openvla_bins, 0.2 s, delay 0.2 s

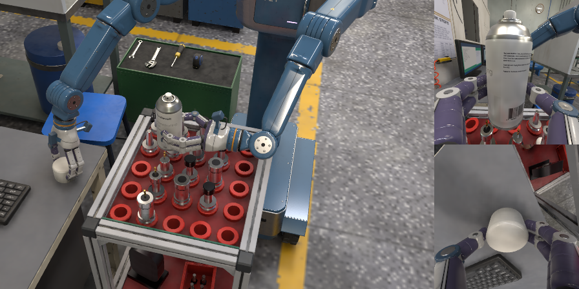R -439 65 1325, -19 81 56, 74 49 -46, 56, tips 0 -37 145, 12 37 146, -12 36 146. L -114 -44 1162, -97 -20 11, 22 -68 70, 59, tips 0 38 145, 12 -38 146, -12 -37 146. Camera 1038, 6 -71 -70

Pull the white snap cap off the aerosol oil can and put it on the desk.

128 128 128 128 128 127 85 128 128 128 128 128 128 128 128 128 128 128 128 128 128 128 89 128 128 128 128 128 128 128 128 128
